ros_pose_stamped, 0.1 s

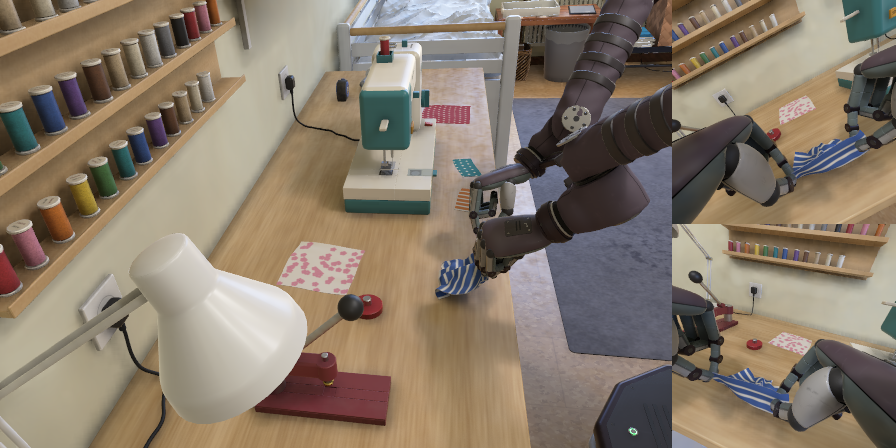R 602 -34 71, 17 47 -87, 98 0 19, 0, tips 14 35 140, 15 45 142, 7 38 65, -9 37 58, -23 36 52. L 599 82 79, 19 -20 -96, -98 -1 -19, 0, tips 14 -36 140, 15 -46 142, 7 -37 65, -9 -36 58, -23 -35 52. Camera 677 841 674, 20 -81 -55, -98 -19 -8
right_pose: {position: {x: 0.6023, y: -0.0343, z: 0.0709}, orientation: {x: -0.668, y: -0.698, z: -0.236, w: 0.103}}
right_gripper: {position: 0.0000}
right_thumb: {thumb_x: 0.0143, thumb_y: 0.0346, thumb_z: 0.1401}
right_index: {index_x: 0.0149, index_y: 0.0453, index_z: 0.1421}
right_middle: {middle_x: 0.0071, middle_y: 0.0377, middle_z: 0.0654}
right_ring: {ring_x: -0.0088, ring_y: 0.0369, ring_z: 0.0576}
right_little: {little_x: -0.0230, little_y: 0.0356, little_z: 0.0519}
left_pose: {position: {x: 0.5987, y: 0.0818, z: 0.0788}, orientation: {x: 0.696, y: -0.704, z: 0.141, w: 0.003}}
left_gripper: {position: 0.0000}
left_thumb: {thumb_x: 0.0135, thumb_y: -0.0362, thumb_z: 0.1398}
left_index: {index_x: 0.0149, index_y: -0.0461, index_z: 0.1418}
left_middle: {middle_x: 0.0071, middle_y: -0.0373, middle_z: 0.0654}
left_ring: {ring_x: -0.0088, ring_y: -0.0364, ring_z: 0.0576}
left_little: {little_x: -0.0233, little_y: -0.0353, little_z: 0.0521}

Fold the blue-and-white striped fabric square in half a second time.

right_pose: {position: {x: 0.6145, y: -0.0351, z: 0.1036}, orientation: {x: -0.674, y: -0.695, z: -0.216, w: 0.123}}
right_gripper: {position: 0.0003}
right_thumb: {thumb_x: 0.0161, thumb_y: 0.0456, thumb_z: 0.1371}
right_index: {index_x: 0.0168, index_y: 0.0329, index_z: 0.1366}
right_middle: {middle_x: 0.0071, middle_y: 0.0376, middle_z: 0.0652}
left_pose: {position: {x: 0.6107, y: 0.0817, z: 0.1120}, orientation: {x: 0.697, y: -0.707, z: 0.119, w: 0.026}}
left_thumb: {thumb_x: 0.0159, thumb_y: -0.0466, thumb_z: 0.1367}
left_index: {index_x: 0.0168, index_y: -0.0341, index_z: 0.1362}
left_middle: {middle_x: 0.0068, middle_y: -0.0373, middle_z: 0.0660}
left_ring: {ring_x: -0.0088, ring_y: -0.0364, ring_z: 0.0575}
left_little: {little_x: -0.0228, little_y: -0.0350, little_z: 0.0523}
